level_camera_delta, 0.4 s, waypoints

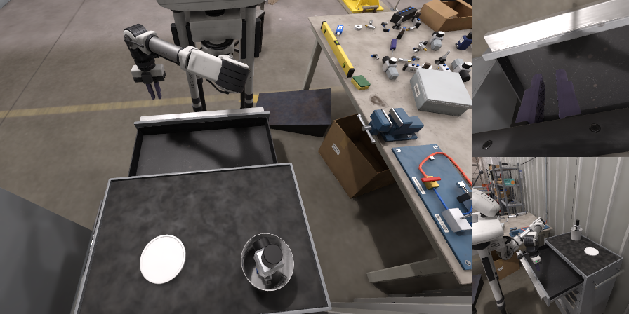R -337 600 703, 0 99 -15, 100 1 6, 15. Camera 819, -1 83 55, 100 2 0

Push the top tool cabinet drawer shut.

R465571561517497500500
